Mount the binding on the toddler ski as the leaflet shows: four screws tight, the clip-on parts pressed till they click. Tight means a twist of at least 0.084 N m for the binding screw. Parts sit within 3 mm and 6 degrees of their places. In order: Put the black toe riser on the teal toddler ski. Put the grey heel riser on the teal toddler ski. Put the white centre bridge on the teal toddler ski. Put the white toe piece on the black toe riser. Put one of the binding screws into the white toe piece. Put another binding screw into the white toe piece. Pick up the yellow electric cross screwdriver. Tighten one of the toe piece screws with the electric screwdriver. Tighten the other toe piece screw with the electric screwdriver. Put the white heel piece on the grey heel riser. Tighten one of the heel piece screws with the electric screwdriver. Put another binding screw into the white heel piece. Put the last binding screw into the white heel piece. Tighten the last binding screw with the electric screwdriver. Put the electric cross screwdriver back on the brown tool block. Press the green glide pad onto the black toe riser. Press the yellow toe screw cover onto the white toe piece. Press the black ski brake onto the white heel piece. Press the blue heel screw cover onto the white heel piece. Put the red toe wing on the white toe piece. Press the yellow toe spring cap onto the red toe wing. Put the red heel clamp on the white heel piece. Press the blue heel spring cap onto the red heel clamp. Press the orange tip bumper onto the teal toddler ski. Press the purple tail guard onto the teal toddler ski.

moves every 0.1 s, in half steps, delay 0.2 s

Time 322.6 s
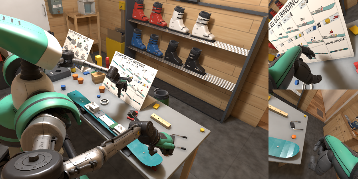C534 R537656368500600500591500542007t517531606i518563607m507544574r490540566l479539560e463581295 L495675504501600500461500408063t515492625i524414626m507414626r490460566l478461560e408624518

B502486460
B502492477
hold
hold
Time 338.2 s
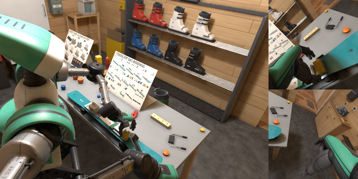C534 R535655338500600500597500526067t516491624i515602625m507544574r490540566l479539560e450582279 L503680426500600499429499430061t515491624i524416625m506416626r490460566l479461560e455628488

hold
R503492512500496500500i500501500 L498480504e503474505
R508490528500492500500t500502501i500499501 L496462512500502500500e502454515
R517506553500484500500t500504501i500496501m500500499r500500499l500500499 L490454540500506500500e481452541
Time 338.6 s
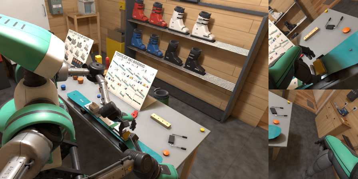C534 R535655338500600500597500526071t515488623i515604624m507544574r490540566l479539560e450582279 L503680426500600499429499430061t515491624i524416625m506416626r490460566l479461560e455628488

R523526578500476500500t500502501i500498501m499500500r501500500l500500499 L481460571500510500500e451464569
R528536593499472498500t500503501i500498500r501500500 L475468594500512500500e424470586
R529540598499470498500t500507502i500496501m500500498r500500499l500500499 L468480603501514502500e406474588
R532538598502470499500t500502501i500501500m501500500r499500500l500500501 L468482606501514502500
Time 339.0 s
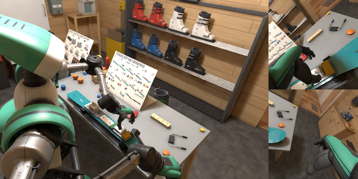C534 R539657348499600500593500536066t515491624i515599626m506544574r490540566l479539559e460589278 L500672434501600499426500433061t515491624i524416625m506416626r490460566l479461560e450620496

R531538597502470499500t500504501i499500500m500500499r499500499l500501500 L465482605500514500500
R531540597501470497500t500499499i500505498m500500501r500500501l500500501 L468482606500514500500
R531540597501470497500t500502499i500500499 L468482606500514500500
R532540598499470498500i500500499e559588578 L468482606501514502500
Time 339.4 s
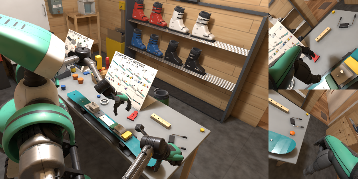C534 R545666369499600500583501556061t515495625i515597626m506544573r490540565l479539559e479615284 L493668455500600499420500441061t515491624i524416625m506416626r490460566l479461560e428615513

R532540598499470498500t500504500i500499499 L466484607501514502500
R532540598501470497500t500501500i500501499 L466484607500514500500
R531542597501470497500t500505501i500503499m500500499r500500499l500500499 L468484606500514500500
R531540597501470497500t500502500i500509498m500500501r499500500l501500500 L469482600502514499500
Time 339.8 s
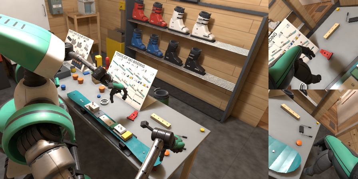C534 R551674389499600500568501573056t515497624i515592627m506544574r490540566l479539560e491635300 L487665477500600500414500449061t515491624i524416625m506416626r490460566l479461560e400612521

R531540597501470497500t500504500i500504498m500500501 L471484592502512499500
R532540598501470497500i500498498 L477488572500508500500
R532540596501472497500t500503500i500493499 L485494547500506500500
R532540591502472499500t500504500i500492499r501500500 L493496523
